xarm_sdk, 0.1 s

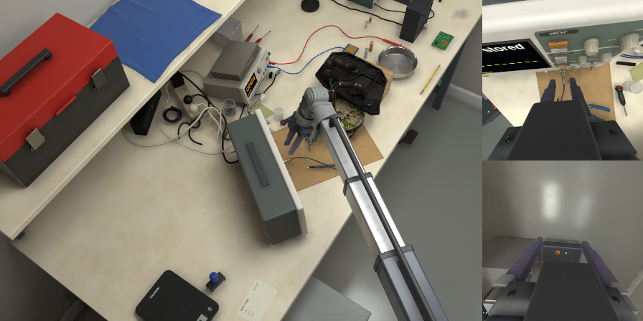R 650 34 123, 0 0 -100, 0 -100 0, 80. L 472 837 137, -29 21 -93, 60 80 0, 28. Camera -327 324 1580, 39 36 -85, 58 -81 -8
right.set_servo_cartesian([650.2, 33.6, 122.6, 179.9, 0.0, 0.0])
right.set_gripper_position(850)
left.set_servo_cartesian([471.6, 837.1, 137.3, -179.9, -20.8, 143.3])
left.set_gripper_position(294)

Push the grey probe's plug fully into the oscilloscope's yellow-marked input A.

finish()
